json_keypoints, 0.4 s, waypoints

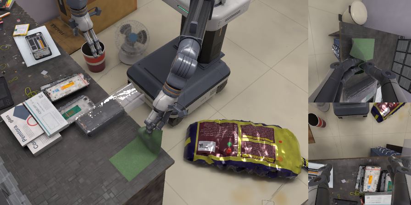R 664 90 917, 0 0 -100, 0 100 0, 126, tips 0 -75 146, 12 74 147, -12 74 147. L 713 534 871, 57 6 -82, 82 0 57, 0, tips 0 9 144, 12 0 145, -12 -1 145. Camera 1068 935 1768, -39 -43 -81, -75 66 1
{"right": {"points": [664.5, 90.7, 1036.5, 664.2, 17.4, 916.7, 664.3, 163.5, 916.4], "thumb": [0.0, -74.9, 145.6], "index": [11.5, 73.6, 146.8], "middle": [-11.5, 73.6, 146.7]}, "left": {"points": [644.9, 526.9, 969.1, 721.7, 534.0, 876.7, 705.3, 534.0, 865.2], "thumb": [0.0, 9.2, 144.0], "index": [11.5, -0.2, 145.0], "middle": [-11.5, -0.9, 145.2]}}

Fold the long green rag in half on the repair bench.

{"right": {"points": [664.5, 90.7, 1036.3, 664.4, 17.6, 916.4, 664.5, 163.7, 916.3]}, "left": {"points": [719.3, 518.1, 927.1, 797.9, 537.7, 837.9, 781.3, 539.1, 826.0], "thumb": [0.0, -12.7, 131.5], "index": [11.5, 15.5, 136.0], "middle": [-11.5, 15.4, 136.0]}}
